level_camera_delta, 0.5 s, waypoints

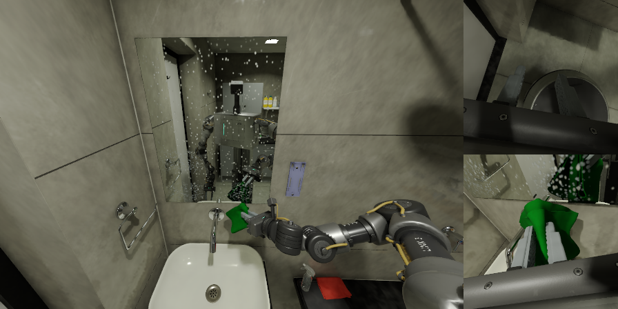R 59 467 499, -53 31 79, 84 10 53, 16. L -259 955 9, -4 85 53, 100 0 7, 44. Base. Head -24 22. Camera 1673, 0 37 93, 100 0 0

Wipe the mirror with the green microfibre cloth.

R383457515509494498493 B500500500
